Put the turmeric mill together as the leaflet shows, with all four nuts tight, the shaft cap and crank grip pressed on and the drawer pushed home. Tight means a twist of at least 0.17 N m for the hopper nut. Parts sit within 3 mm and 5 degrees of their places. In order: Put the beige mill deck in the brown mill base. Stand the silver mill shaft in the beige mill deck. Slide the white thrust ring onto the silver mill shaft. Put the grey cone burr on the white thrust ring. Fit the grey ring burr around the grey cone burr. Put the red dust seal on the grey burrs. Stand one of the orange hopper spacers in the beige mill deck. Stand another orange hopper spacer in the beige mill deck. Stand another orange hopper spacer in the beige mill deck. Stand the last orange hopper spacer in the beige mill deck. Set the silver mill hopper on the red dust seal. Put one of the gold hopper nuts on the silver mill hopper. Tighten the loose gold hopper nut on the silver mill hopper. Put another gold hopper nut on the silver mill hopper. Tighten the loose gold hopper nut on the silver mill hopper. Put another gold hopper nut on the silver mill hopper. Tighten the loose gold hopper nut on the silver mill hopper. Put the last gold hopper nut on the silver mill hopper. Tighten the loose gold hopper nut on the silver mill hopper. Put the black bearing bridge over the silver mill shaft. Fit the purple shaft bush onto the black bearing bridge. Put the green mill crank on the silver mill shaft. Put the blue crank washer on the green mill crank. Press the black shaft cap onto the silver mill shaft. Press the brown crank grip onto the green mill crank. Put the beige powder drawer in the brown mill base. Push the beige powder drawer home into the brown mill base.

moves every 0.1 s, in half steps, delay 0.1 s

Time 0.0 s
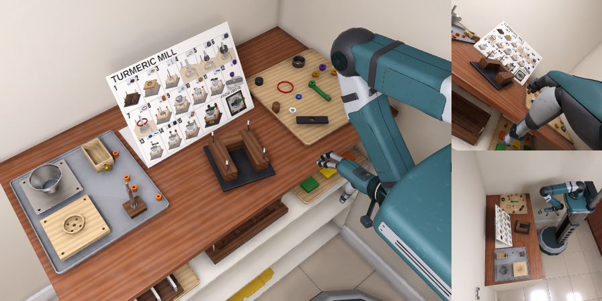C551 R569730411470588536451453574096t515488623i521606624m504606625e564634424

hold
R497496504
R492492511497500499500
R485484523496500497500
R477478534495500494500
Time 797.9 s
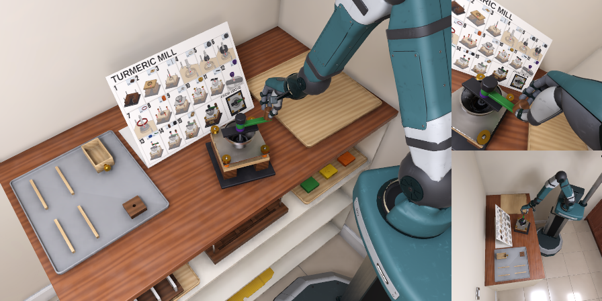C551 R528709456484599496469499595017t516531624i524563625m506563625e567579399

Rt500503500i499499500m500499500
Rt500499500i500501500m500501500
Rt500497500i500503500m499503500
Rt500495500i500505500m500505500
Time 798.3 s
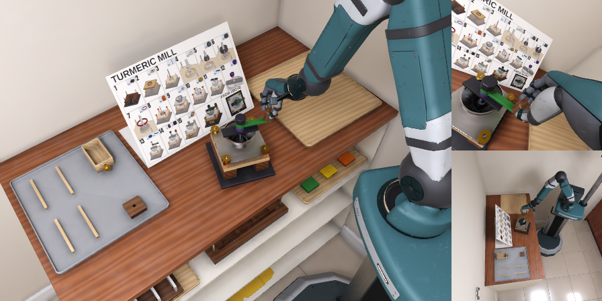C551 R528710456484599496469499595020t516529625i524564625m506564625e567579399

Rt500491500i500509500m500509500
Rt500493500i500507500m501507500
Rm501504500
Rt500499500
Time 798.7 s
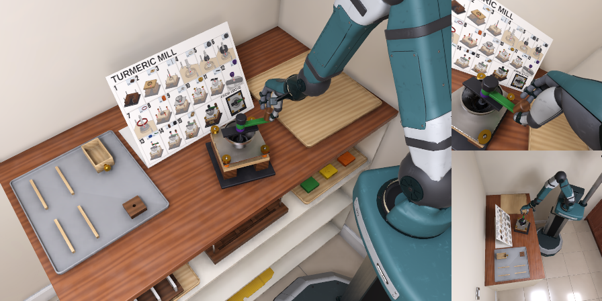C551 R528710456484599496469499595036t515522624i524572625m506573625e567579399

Ri499500500
Rt500498500i499502500m500502500
R500496500
R500492500t500498500i500502500
R500484500502498499500
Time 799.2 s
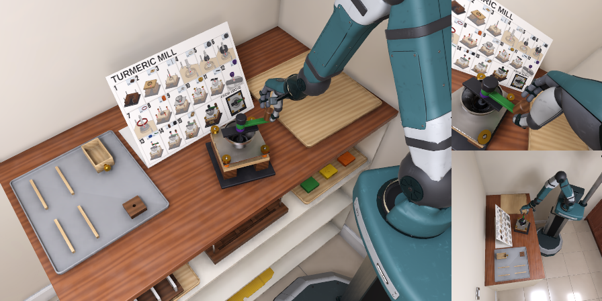C551 R528709456484599496469499595040t515520624i524575625m506575625e567578399

R500476500501496497500t500499500
R498466496502490495500
R496460493505484491500
R494462487505480488500
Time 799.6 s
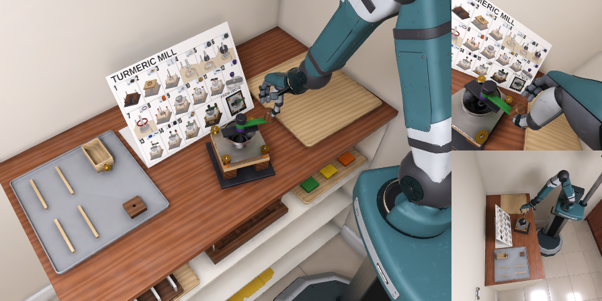C551 R527702455488599497463498593041t515519624i524575625m506575625e570575393

R491468482505478487500
R493480486503486492500
hold
hold
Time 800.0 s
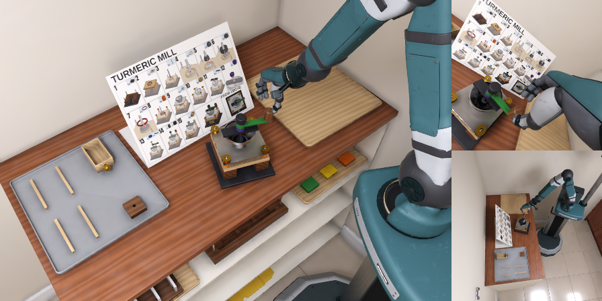C551 R527698452494600499453499588041t515519624i524575625m506575625e572572389

hold
hold
hold
B500500506
B500500516
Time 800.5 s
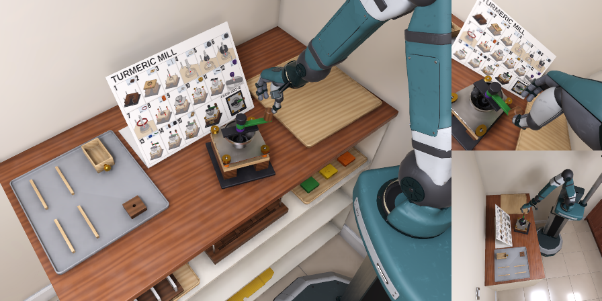C551 R526698452494600498453499588041t515519624i524575625m506575625e572572388

B500500529
B500500541
R499500498 B500500551
B500500560
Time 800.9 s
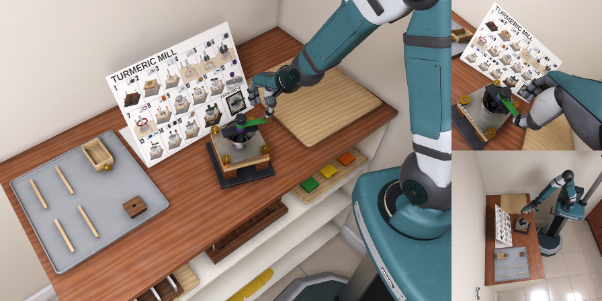C551 R518698445494600498445499584041t515519624i524575625m506575625e569572385

B500500567
R500500500499498498500 B500500572
B500500576
R499500498500500500500 B500500579
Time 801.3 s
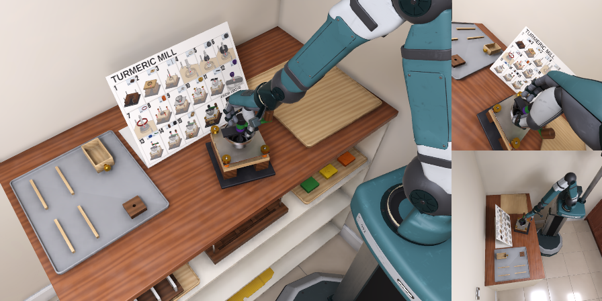C551 R503698425496600497429500570041t515519624i524575625m506575625e565572376

B500500580
B500500578
B500500574
B500500569
